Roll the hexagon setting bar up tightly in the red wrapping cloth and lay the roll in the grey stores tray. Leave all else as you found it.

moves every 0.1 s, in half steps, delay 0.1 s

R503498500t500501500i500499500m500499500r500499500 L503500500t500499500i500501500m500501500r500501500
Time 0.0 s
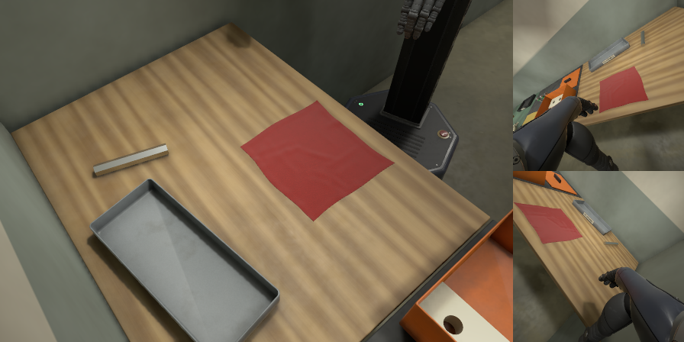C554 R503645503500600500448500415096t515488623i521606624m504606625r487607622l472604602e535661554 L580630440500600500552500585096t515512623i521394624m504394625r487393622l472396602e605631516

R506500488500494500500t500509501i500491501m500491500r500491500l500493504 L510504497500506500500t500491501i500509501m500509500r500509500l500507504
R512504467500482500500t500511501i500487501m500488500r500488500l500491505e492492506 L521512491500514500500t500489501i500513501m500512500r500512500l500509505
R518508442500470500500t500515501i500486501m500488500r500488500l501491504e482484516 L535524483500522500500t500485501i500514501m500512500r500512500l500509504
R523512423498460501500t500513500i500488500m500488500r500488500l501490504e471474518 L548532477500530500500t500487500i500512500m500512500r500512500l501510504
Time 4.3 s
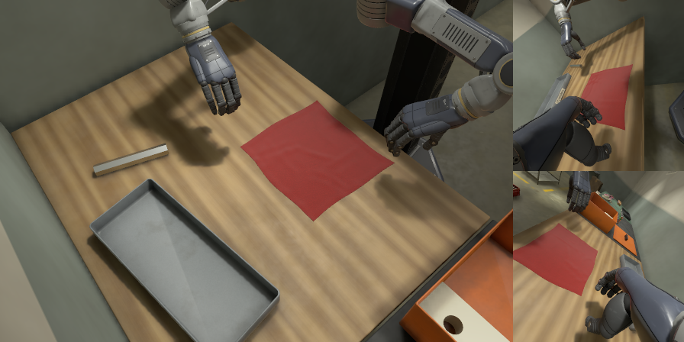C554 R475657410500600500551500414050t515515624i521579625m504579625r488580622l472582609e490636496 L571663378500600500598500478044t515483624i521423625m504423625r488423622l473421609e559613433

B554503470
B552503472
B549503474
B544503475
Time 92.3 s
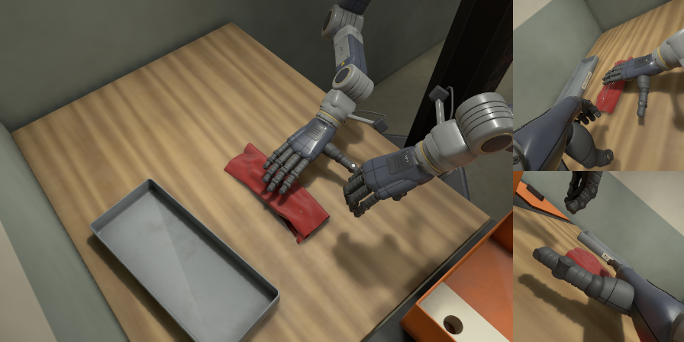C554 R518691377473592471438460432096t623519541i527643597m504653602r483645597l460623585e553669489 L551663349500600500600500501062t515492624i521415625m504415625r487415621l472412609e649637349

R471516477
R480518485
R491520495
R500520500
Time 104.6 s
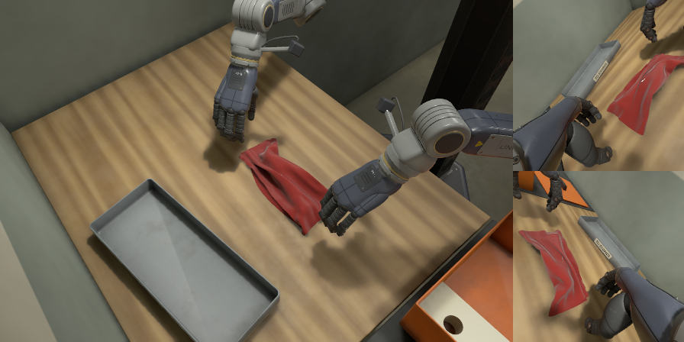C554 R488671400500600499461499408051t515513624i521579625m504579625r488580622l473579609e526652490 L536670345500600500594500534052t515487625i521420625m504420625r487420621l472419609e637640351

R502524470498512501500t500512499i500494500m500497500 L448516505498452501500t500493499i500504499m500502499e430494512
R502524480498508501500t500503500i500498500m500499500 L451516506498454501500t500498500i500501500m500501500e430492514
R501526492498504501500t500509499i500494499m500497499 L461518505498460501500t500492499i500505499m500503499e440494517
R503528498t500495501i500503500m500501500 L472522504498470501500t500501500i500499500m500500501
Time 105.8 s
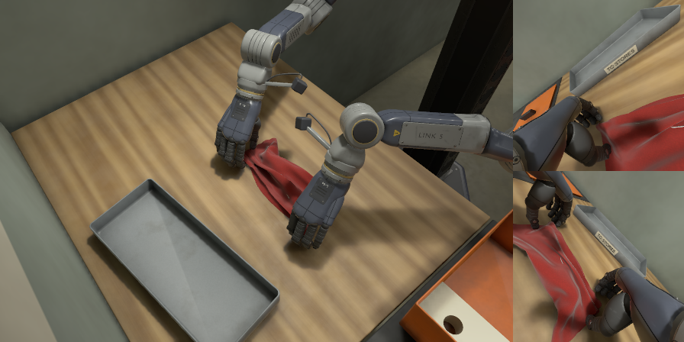C554 R488684393499600498452498412045t515517624i521577625m504577625r488578622l473580609e530655486 L520684347500600500565500576044t515483624i521423625m504423625r487422621l472420609e616642358

hold
Rt500504500i500496500m500496500r500496500l500495500 Lt500496500i500504500m500504500r500504500l500505500
R503496500t500505500i500495500m500495500r500495500 L502498503t500495500r500505500l500506500
Rt500505500r500495500l500495500 L504498505i500504500m500504500r500505500l500506500
R503496500t500504500i500495500m500495500r500495500l500495500 L505500506t500496500i500504500m500504500r500505500l500506500
Rt500504500i500496500m500495500r500495500l500495500 Lt500497500i500504500m500504500r500505500l501506500
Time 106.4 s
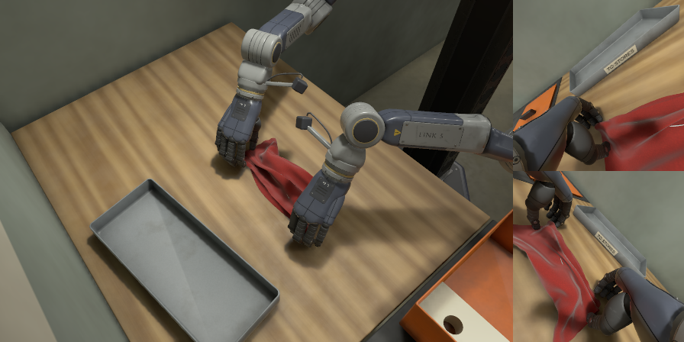C554 R489684393499600498452498412036t515521624i521572625m504572625r488573622l472575609e530655486 L521684347500600500565500576037t515479624i521427625m504427625r487427621l472426609e617642358

R503498500t500504500i500496500m500495500r500495500l500495500 L504498505t500497500i500504500m500504500r500505500l501506500
Rt500504500i500495500m500495500r500495500l500495500 L504498505t500497500i500504500m500504500r500505500l500505500
R503498500t500504500m500495500r500495500l500495500 L504498505t500496500i500504500m500504500r500505500l500505500
R503498500t500504500i500495500m500495500r500495500l500495500 L504498505i500504500m500504500r500505500l500504500
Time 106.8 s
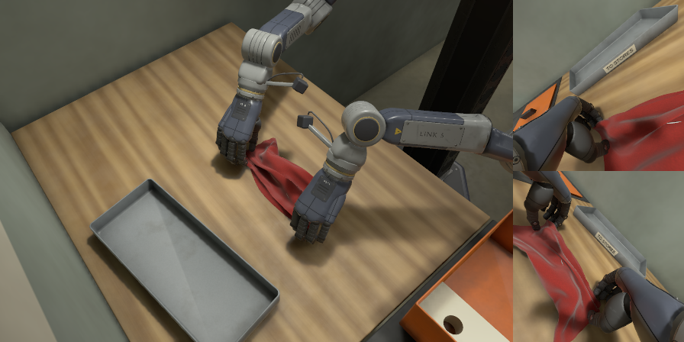C554 R489684392499600498452497412027t515525624i521567625m504567625r488567622l472569609e530655486 L521684348500600500565500576028t515476624i521432625m504432625r487433621l473433609e617642358

R503498500t500505500i500495500m500495500r500495500l500495500 L504498505t500496500i500504500m500504500r500505500l500505500
R503498500t500505500i500495500m500495500r500495500l500495500 L504498505t500496500i500504500m500504500r500505500l500504500
R504500499t500505500i500495500m500495500r500495500l500495500 L504500505t500496500i500504500m500504500r500505500l500504500
Rt499505500i500495500m500495500r500495500l500495500e494494499 L504500505t500496500i500504500m500504500r500505500l500505500
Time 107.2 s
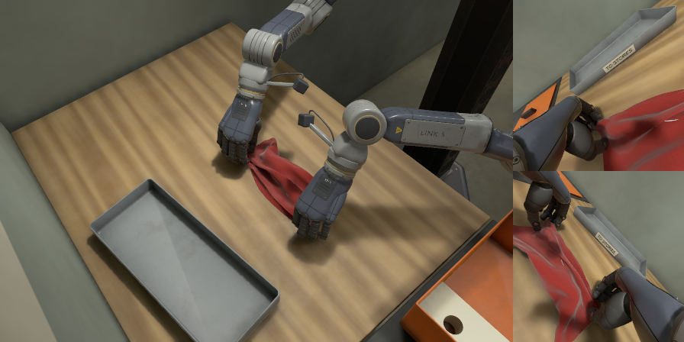C554 R489684392499600498452497412015t516531624i521561625m504560625r488561622l472562609e530655486 L522684348500600500565500576019t515471624i521437625m504437625r487439622l472439609e617643358

Rt499505500i500495500m500495500r500495500l500495500 L504498505t500496500i500504500m500504500r500505500
Rt500505500i500495500m500495500r500495500l501495500 L507498505t500496500i500504500m500504500r500505500l500505500
Rt500505500i500494500m500495500r500495500l501495500 Lt500496500i500505500m500505500r500505500l500505500
Rt500505500i500494500m500495500r500495500l500495500 L502500503t500496500i500505500m500505500r500505500l500505500
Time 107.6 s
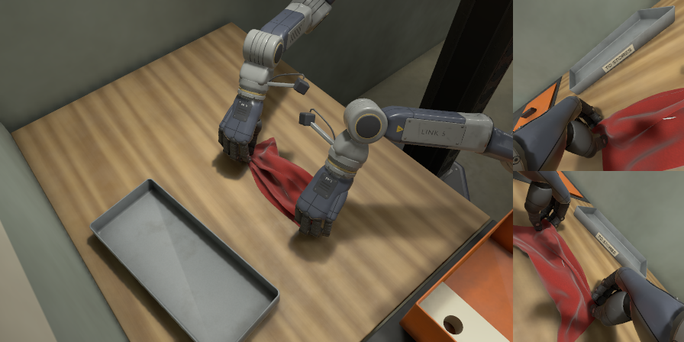C554 R489684392499600498452498412004t515536625i521556626m504554625r488555622l472556609e530654486 L522684349500600500565500576010t515467624i521442625m504442625r487445622l472444609e618643358

Rt500505500i500494499m500495500r500494500l500495500 Lt500496500i500505500m500505500r500505500l500505500
Rt500506500i500494498m500495500l500496500 Lt500495500i500505500m500505500r501505500l501504500
R501498502t500507499 L501496502t500495500i500505500m500505500
R504490502 L502490503t500495500i500506499m500505500
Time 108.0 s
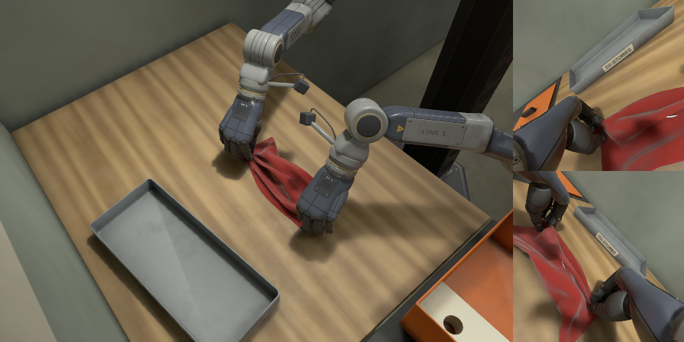C554 R489684392499600498452497412000t515539626i521550626m504549626r487548622l472550609e530654486 L522684350500600500565500576000t515462624i521447626m504447625r487451622l472450609e618643358

R505484503t501516494i499493498m500495497 L505484503t500494500m500505500
R504480505t503527488i498487495m501492495 L505480503t500492499
R504478505t505536481i497481491m501489493 L504478505t500490497i499506498m501503499
R504480505 L505478506t502477490i498513494m501506496e497488492
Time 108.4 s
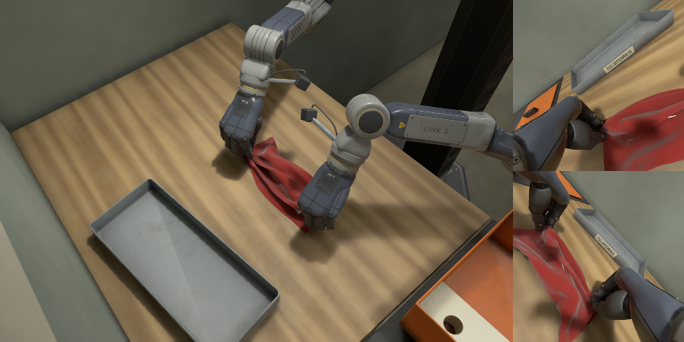C554 R490681392499600498452497412000t514544624i521551626m504547625r488547622l472549609e529654486 L523682350500600500565500576000t515461626i522449626m504451626r488453622l473451609e618643357

R507480505t505532482 L504480505t504466483i497520491m501510494
R505480503 L505482503t504463481i497522490m501511494
R504484505t499498500i498500499m496503500r500504500l500504500 L505484503
R502490503 L504490502m503509495
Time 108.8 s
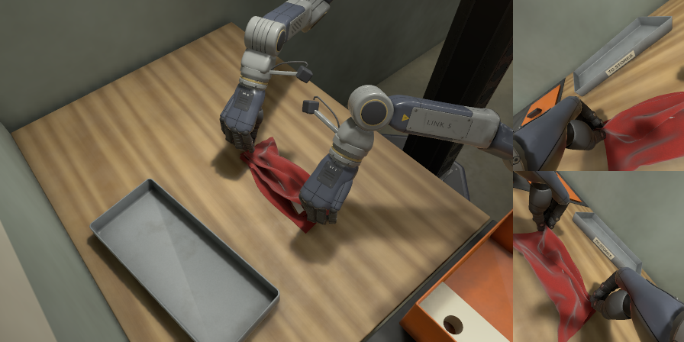C554 R491677393499600498452497412000t516545624i523551626m508547625r488547622l472549609e529653486 L524677351500600500565500576000t515457624i522448626m502453625r488453622l473451609e618641356

Rt500511496i498492497m497499498r500503500 L501496502
Rt503523490i498486494m500495497
Rt502517494i499489496m500497498
Rt501503498i500495498m501500500
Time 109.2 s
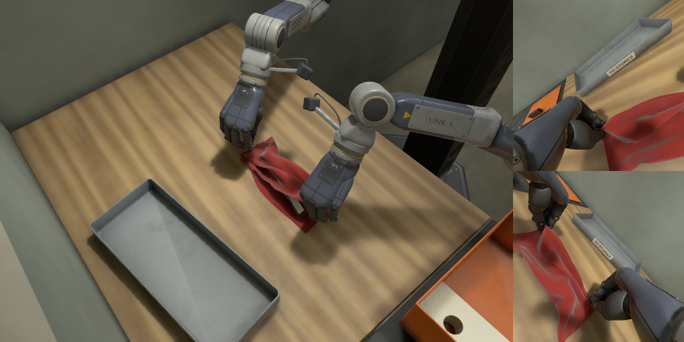C554 R491676393499600498452498412000t514546624i521552626m504549625r488551622l472553609e528653486 L524676351500600500565500576000t515456624i523448626m502454625r488453622l473451609e618641356

Rt501499500i501497499m500501500
Rt500499499
Rt500502499
Rt500502499
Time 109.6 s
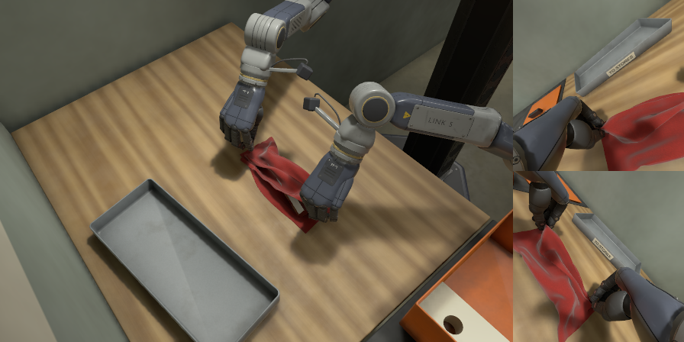C554 R491676393499600498452497412000t515544623i522553626m504550625r488551622l472553609e528653486 L524676351500600500565500576000t514455624i523448626m503455624r488453622l473451609e618641356

L503496500
R502496503t500494501i500504501m499507502r499507501l499506501 L507488502500504500500
R499494506500498500500t500481502i501514502m499519503r499518501l499513501 L512476506500508500500
R498492507t500473501i502522500m499522502r500520500l501520501 L516470508500510500500
R497490510500498500500t500477500i499519500m500521500r501520499l501518500 L518468506500510500500
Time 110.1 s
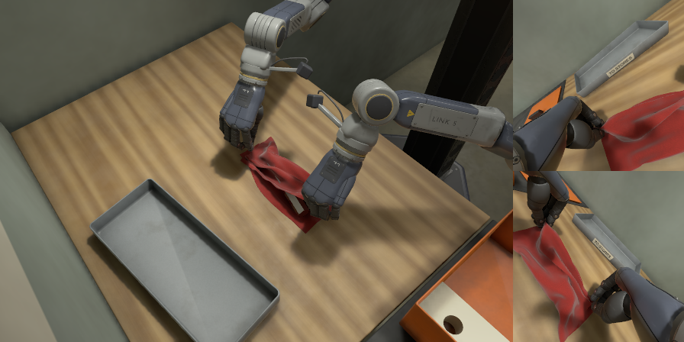C554 R491675394499600498453498412004t514538624i522557627m503557627r487558623l471559610e528653487 L525674351500600500567500574000t514454623i523448626m503457623r488453622l473451609e619640355

R497488510502496499500t500487499i499515499m501511498r501511499l501510499 L518470506500510500500
R496488511i498506499r500506499l500507499 L519470508500510500500
R496488511500496500500t500499500r500502500 L520472510500512500500e516490488
R494486512500496500500 L521472511500512500500
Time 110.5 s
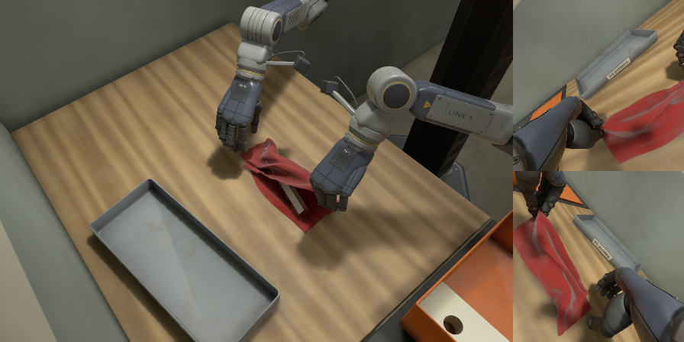C554 R489673396500600498455498411046t515516624i521578626m504576625r487577621l472577610e527652487 L529667353500600499574500567000t514454623i523448626m503457623r488453622l473451609e623638353

R496486511502496499500t501501500i500499499 L526474513500510500500
R496486511503496500500 L527478515500510500500
R496488511 L528482516500510500500
R497490510500498500500 L528482516502510499500
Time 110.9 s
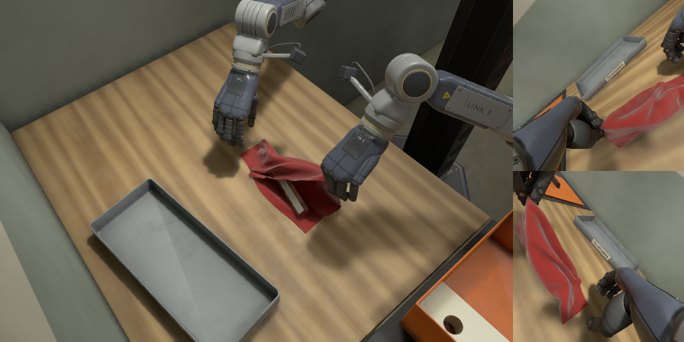C554 R488670398500600499458499409045t515516624i521576625m504577625r488578622l472579610e526651488 L534662355500600499579501562000t514453623i523448626m503457623r488453622l473451609e626638351

R499492508500496500500 L528482516502512499500
R499492506 L527484515500512500500
R499492506 L524486514500508500500
L519488511500506500500e513494494
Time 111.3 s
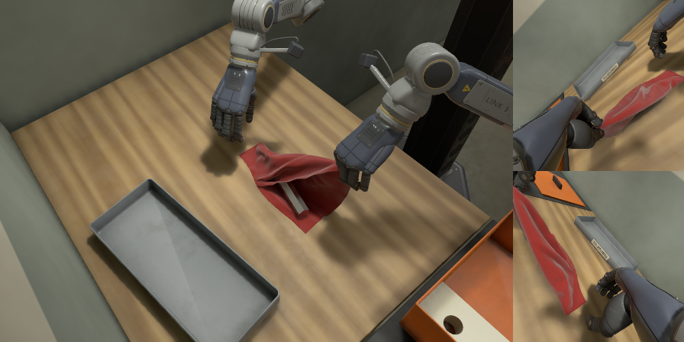C554 R487669399500600500459500409045t515517624i521576625m504577625r488578622l472579610e525650489 L540658359500600500584500555000t514453623i523448626m503457623r488453622l473451609e631639351

L511494507
R501498502502498499500
hold
R501498502500500500500 L501498502
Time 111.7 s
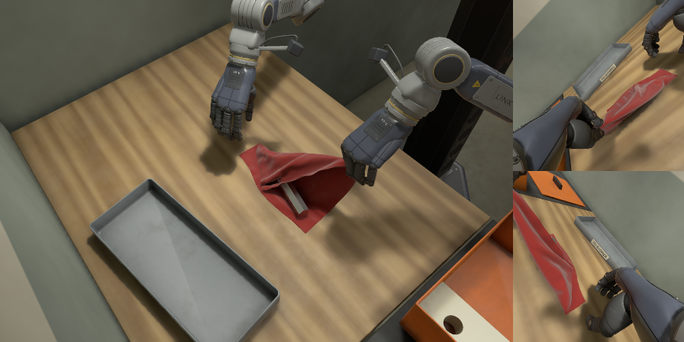C554 R487668400500600500460500408045t515517624i521576625m504577625r488578622l472579610e525650489 L542657360500600499585500552000t514453623i523448626m503457623r488453622l473451609e633638350

hold
hold
hold
R512502480500490500500
R524504456500478500500
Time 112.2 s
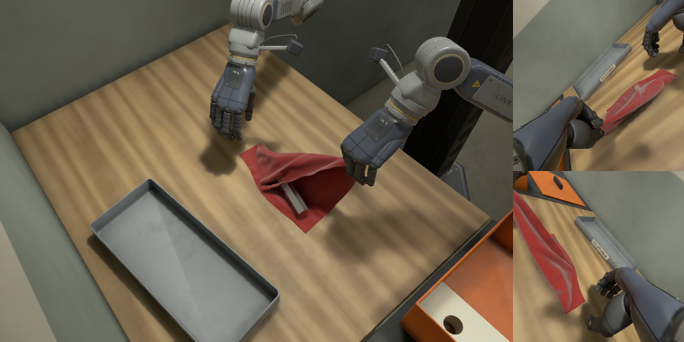C554 R487668400500600500460500408045t515517624i521576625m504577625r488578622l472579610e525649489 L542657360500600500585500552000t514453623i523448626m503457623r488453622l473451609e633638350

R532504434498468501500
R540506418498462501500
R544508414500458500500
R543510418500460500500e496460434
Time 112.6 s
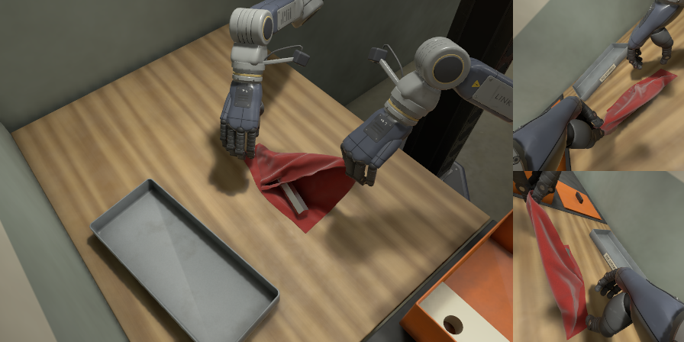C554 R494670386500600500482500402045t515517624i521576625m504577625r488578622l472579610e523645479 L542657360500600500585500552000t514453623i523448626m503457623r488453622l473451609e633638350

R530520441497470500500
R518532468497484500500
R510542487498494501500
R503546498498498501500 L502498503
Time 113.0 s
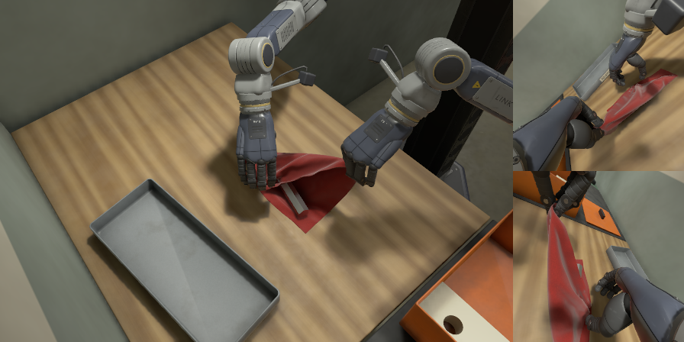C554 R500674372501600500505500400045t515517624i521576625m504577625r488578622l472579610e524640468 L542657360500600500585500552000t514453623i523448626m503457623r488453622l473451609e633638350

R501538502
R501526504
R501512504
hold
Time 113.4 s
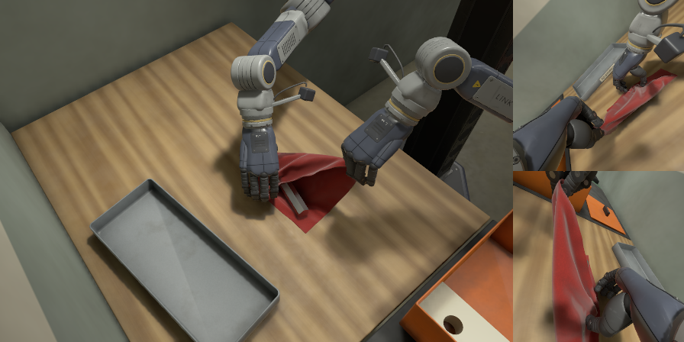C554 R501683371500600500506500400045t515517624i521576625m504577625r488578622l472579610e526643468 L542657360500600500585500552000t514453623i523448626m503457623r488453622l473451609e633638350

hold
R501498502
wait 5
Rt500505500i500496500m500495500r500495500l500497500
hold
Ri500496500m500495500r500495500l500497500
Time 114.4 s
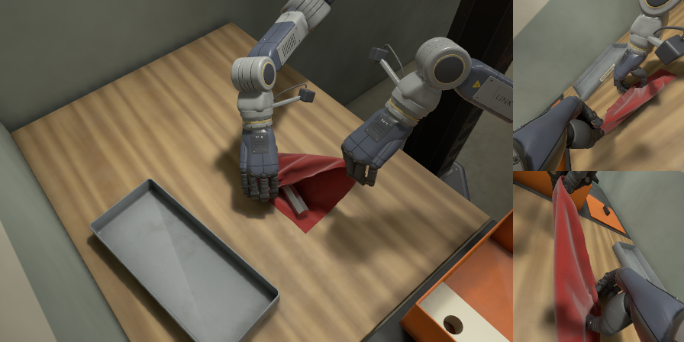C554 R501683371500600500506500400041t515519624i521575625m504574625r488575622l472577610e526643468 L542657360500600500585500552000t514453623i523448626m503457623r488453622l473451609e633638350

Rt500504500i500496500m500495500r500495500l500496500
Ri500496500m500495500r500495500
Rt500503500i500496500m500495500r500495500l500496500
Rt500504500i500496500m500495500r500495500l500495500
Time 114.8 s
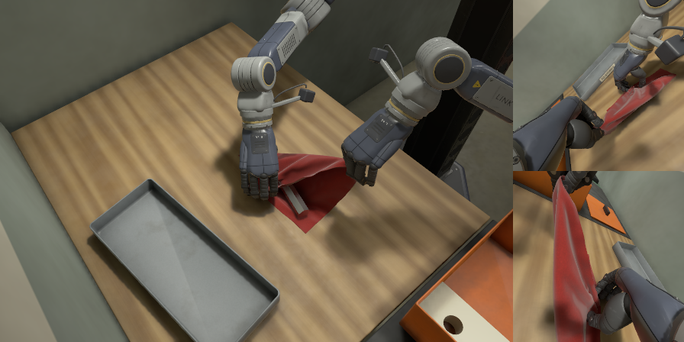C554 R501683371500600500506500400031t515523624i521570625m504568625r488569622l472573610e526643468 L542657360500600500585500552000t514453623i523448626m503457623r488453622l473451609e633638350

Ri500496500m500495500r500495500l500495500
Rt500504500i500496500m500495500r500494500l500494500
Rt500504500i500496500m500495500r500494500l501494500
Rt500504500i500496500m500495500r500494500l501494500
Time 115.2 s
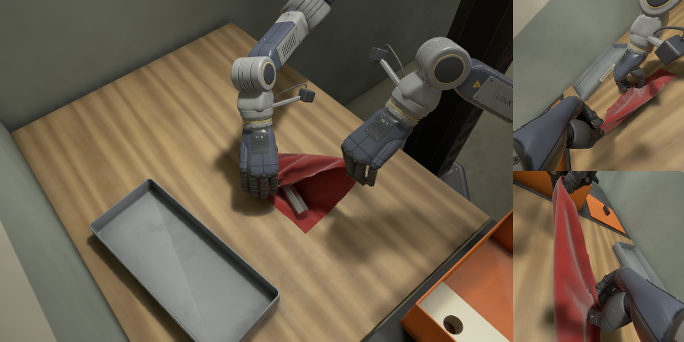C554 R501683371500600500506500400021t515527624i521565625m504562625r488562622l472567610e526643468 L542657360500600500585500552000t514453623i523448626m503457623r488453622l473451609e633638350

Rt499504500i500496500m500495500r500494500l500494500
Rt499504500i500496500m500495500r500494500l500494500
Rt500504500i500496500m500495500r500494500l500494500
Rt500505500i500496500m500494500r500494500l500494500
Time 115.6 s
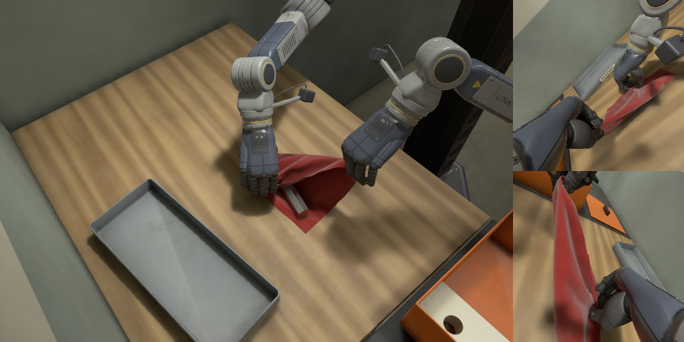C554 R501683371500600500506500400011t515532624i521560625m504556626r488555622l472559610e526643468 L542657360500600500585500552000t514453623i523448626m503457623r488453622l473451609e633638350

Rt500505500i500496500m500494500r500494500l500494499
Rt500505500i500496500m500494500r500495499l500494499
Rt500505500i500496500m500495499l500495500
Rt500505500i500495500
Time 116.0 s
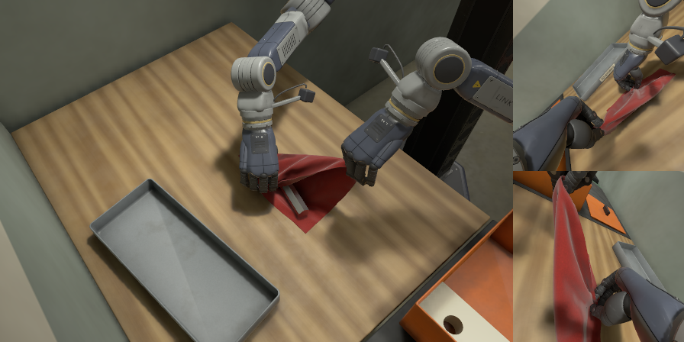C554 R501683371500600500506500400000t515537625i521555625m504549626r487548622l472551609e526643468 L542657360500600500585500552000t514453623i523448626m503457623r488453622l473451609e633638350

Rt500506500i500495500r500499500
Rt500507500i500495500
Rt500508499i500494498
Rt500508497i499495498
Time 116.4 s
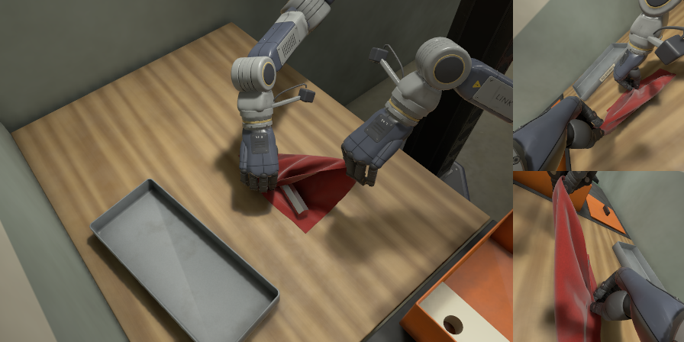C554 R501683371500600500506500400000t515539626i522553626m504548626r487547621l472549610e526643468 L542657360500600500585500552000t514453623i523448626m503457623r488453622l473451609e633638350

Rt501521492i498489496m501494497
Rt503534484i498483492m501491495
Rt505539480i498480490m501490494
hold
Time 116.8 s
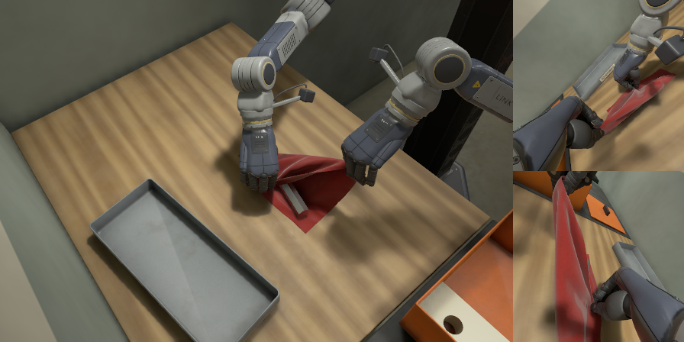C554 R501683371500600500506500400000t514540625i520552626m503547625r487547621l472549610e526643468 L542657360500600500585500552000t514453623i523448626m503457623r488453622l473451609e633638350

Ri499478490
Rt504536481
hold
Rm498489494
hold
hold
hold
R501498502
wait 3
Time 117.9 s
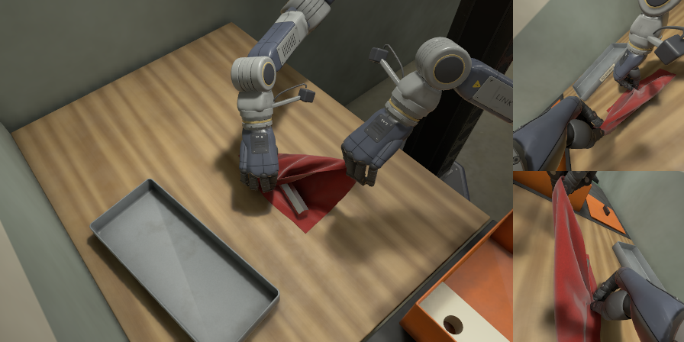C554 R501683371500600500506500400000t516541625i521552626m507548626r487547621l472549610e526643468 L542657360500600500585500552000t514453623i523448626m503457623r488453622l473451609e633638350

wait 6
R501494502
R502482503
R502472503
R500470503
R501470502
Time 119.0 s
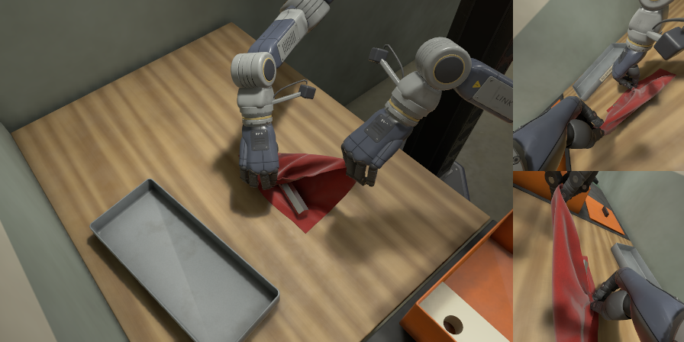C554 R501680371500600500506500400000t516541625i521552626m507548626r487547621l472549610e525642468 L542657360500600500585500552000t514453623i523448626m503457623r488453622l473451609e633638350

R501474502
R501480502
R501488502
hold
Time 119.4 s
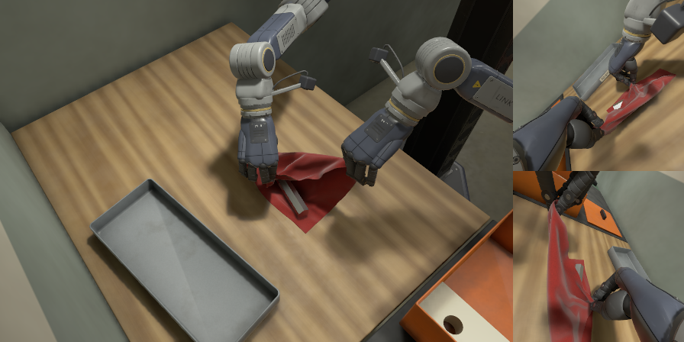C554 R501675371500600500506500400000t516541625i521552626m507548626r487547621l472549610e524640468 L542657360500600500585500552000t514453623i523448626m503457623r488453622l473451609e633638350

hold
R499484518500504500500 L507498505
R498468537500508500500 L512500509500502500500
R500458548500512500500 L514502512
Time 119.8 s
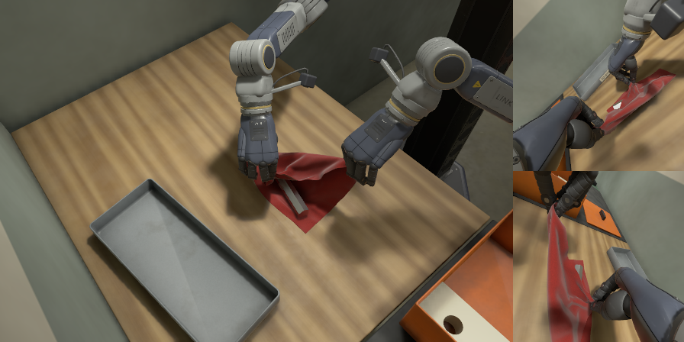C554 R500673373500600500504500400000t516541625i521552626m507548626r487547621l472549610e524640469 L543657360500600500585500552000t514453623i523448626m503457623r488453622l473451609e633638350

R500456556500514500500e488506540 L516502513
R507460561502516499500e492510545 L517504515500502500500
R515470564502516499500e499518544 L519508518
R526482566502516499500 L525514521500504500500
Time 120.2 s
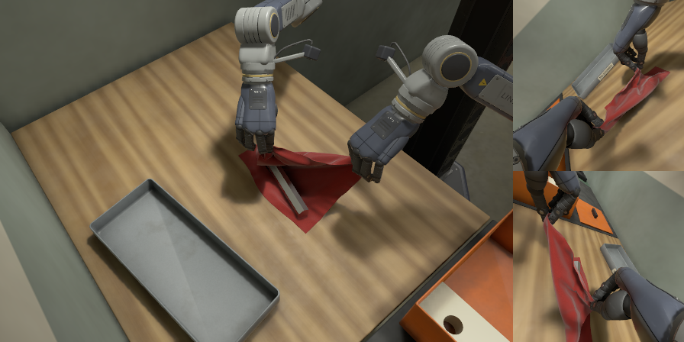C554 R501664384500600500494500400000t516541625i521552626m507548626r487547621l472549610e522643478 L546658363500600500586500551000t514453623i523448626m503457623r488453622l473451609e636640351

R534492565500514500500 L530520525500504500500
R539502563500514500500 L531526526500504500500
R543510561502516499500 L529530523500504500500
R539518553502514499500 L526534520500504500500
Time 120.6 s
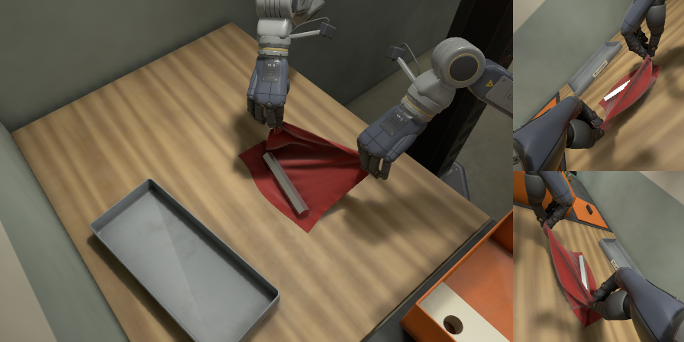C554 R507662399500600499482499402000t516541625i521552626m507548626r487547621l472549610e526651489 L552663368500600500587500549000t514453623i523448626m503457623r488453622l473451609e641645354

R537526544502512499500 L523536520500504500500e531518516
R537534537502512499500 L523536520500504500500
R534538534502512499500 L522538518499504498500
R535540531501512502500 L522536518500504500500
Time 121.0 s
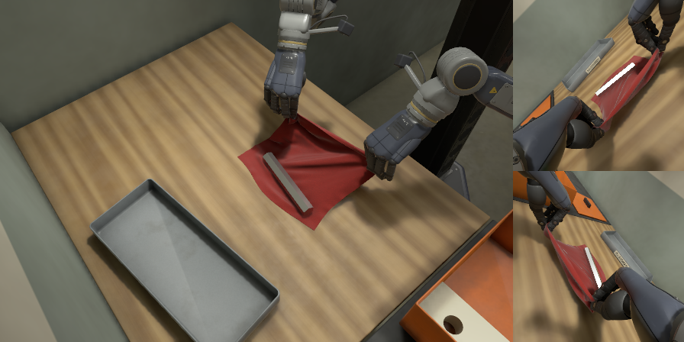C554 R516668409500600499471499404000t516541625i521552626m507548626r487547621l472549610e536660497 L557671372500600499589501546000t514453623i523448626m503457623r488453622l473451609e649650358

R532540531501512502500e555532525 L520532520500504500500
R529536528502510499500e551528523 L519526518502504499500
R526530523500508500500 L517520515
R523524520500508500500 L516518513500502500500
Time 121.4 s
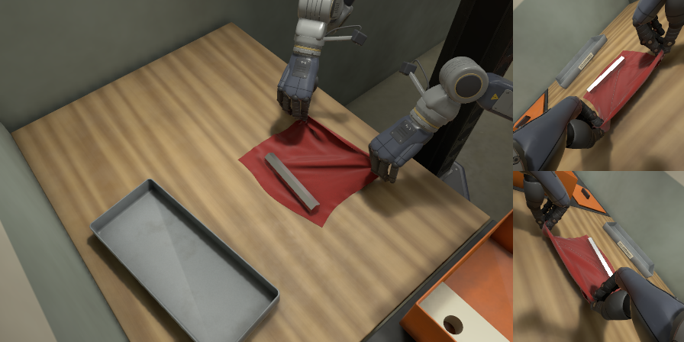C554 R523677415500600500463500407000t516541625i521552626m507548625r487547621l472549610e549668502 L561678376500600500590500543000t514453623i523448626m503457623r488453622l473451609e655654363

R522518518500508500500 L514516514
R519518518500506500500 L514514514500502500500
R517516515502504499500 L513512513
R510508510 L509506508500502500500
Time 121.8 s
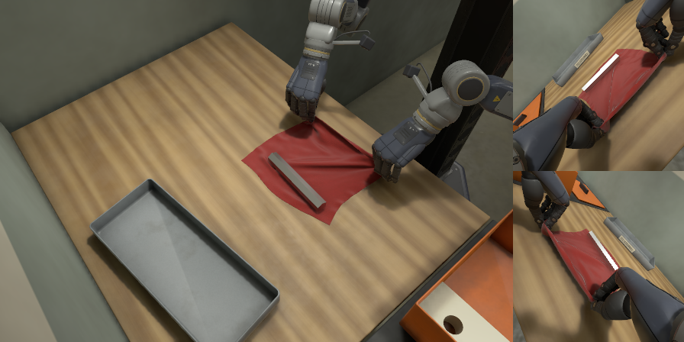C554 R527682419500600499458499409000t516541625i521552626m507548626r487547621l472549610e561672504 L564682379500600500591500542000t514453623i523448626m503457623r488453622l473451609e659655366

hold
R501500502
hold
hold
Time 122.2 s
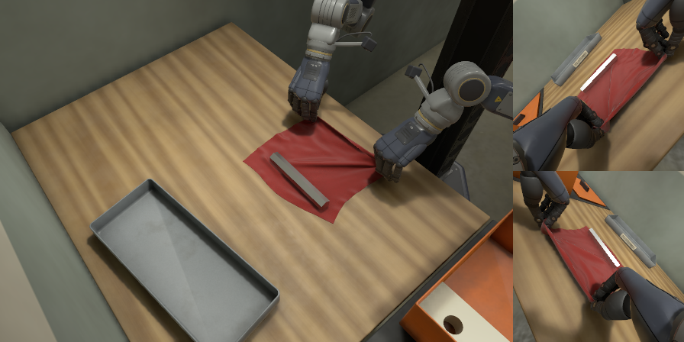C554 R528683420501600500457500410000t516542625i521552626m507548626r487547621l472549610e563673504 L564683379500600500591500542000t514453623i523448626m503457623r488453622l473451609e660656366

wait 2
R504498505 L505500503
R503498508t502526487i499487494m498495496r499505501l499504501 L508500504t504481490i496515494m501500499r499496500l498495501
R505500509t500502497i500505499m498510500r499514501l498516501 L509498505t502505499i498496499m500484502r498484502l497483502
R505500509t499478500i500522501m499522501r499525502l500525500 L510498503t501526502i500479500m499474503r498471502l499476501
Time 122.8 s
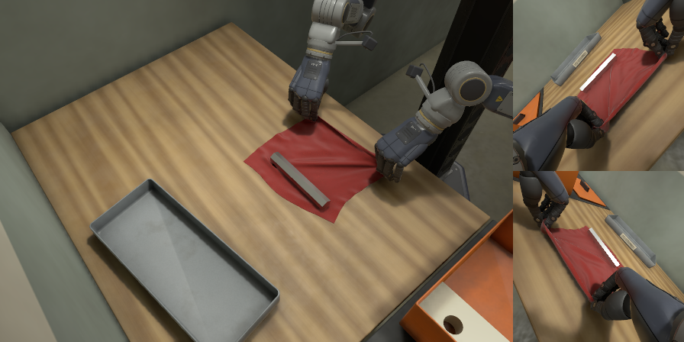C554 R529683421501600500457500410000t516542625i522553626m506549625r487549622l471551610e564673504 L565683380500600500591500541000t513453623i522447626m504456623r488451622l472449610e661656367

R505498509t499474500i499521499m499526501r500524501l501521500 L510500503t502527503i499478500m498471503r499474500l501476499
R505498509t499474501i499517499m499519500r501513499l501512499 L509500505t500534502i498481498m500479502r501484499
R505498509t500489499i499508498m499511499r501508498l501508499 L507498505t500515500i499491499m502488500r502494498l501492499
R503498508t500497500i500504500m500504500 L507498505t500506499i500497499
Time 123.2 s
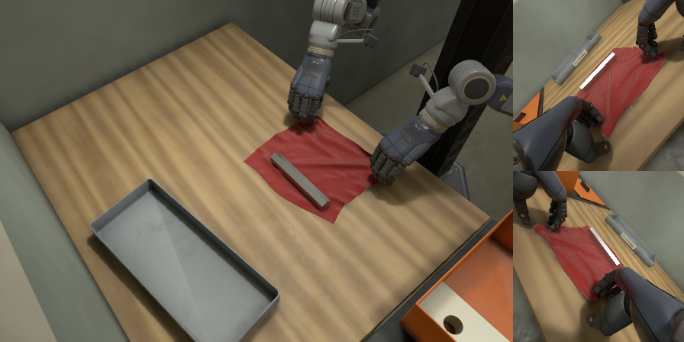C554 R530683423501600500457500410042t515517625i521574625m504575626r487573622l472575610e567674504 L567683380500600500591500541041t515482625i521424626m503427626r487423622l472422609e662656367

R503500508m500501500 L508498507t500499500m501497500
R505500509 L508498504i500501500
R506498508 L508498504
R503498508 L508498504
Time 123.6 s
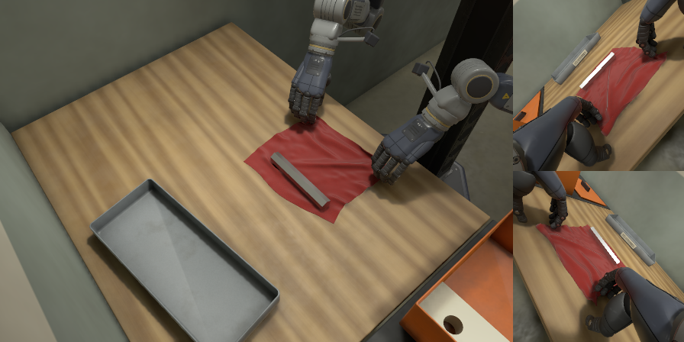C554 R530683424501600500457500410046t515516625i521577626m504577625r487577621l472579609e570674504 L569683381500600500591500541045t515484624i521423625m504423626r488422621l472420610e664655368

R503498508 L508498504
R505498509 L507500505
R505500509 L508500507
R505500509 L509498505
